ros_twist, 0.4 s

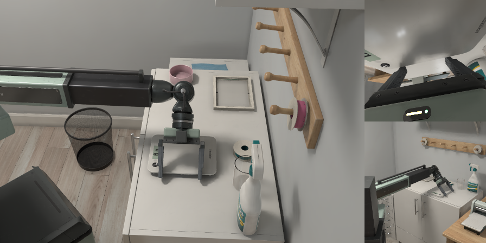R 437 -667 24, -51 -49 -71, 70 -71 -1, 110. Camera -102 -1270 992, 49 55 -68, 74 -67 0

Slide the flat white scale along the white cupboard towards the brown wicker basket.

twist: {linear: {x: 0.098, y: 0.092, z: 0.000}, angular: {x: 0.00, y: 0.00, z: 0.00}}
gripper: {position: 0.110}
